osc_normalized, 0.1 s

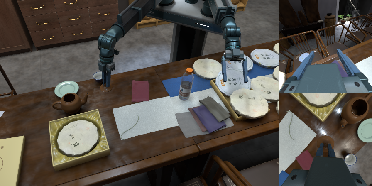R 813 -155 138, 18 -3 -98, -15 -99 0, 14. L 631 432 269, 82 37 -44, 41 -91 0, 80. Camera 1500 399 982, -61 -32 -73, -46 89 0

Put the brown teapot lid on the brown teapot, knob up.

[0.110, -0.057, 0.005, 0.000, 0.000, 0.000, 0.74, 0.000, 0.000, 0.000, 0.000, 0.000, 0.000, -1.00]
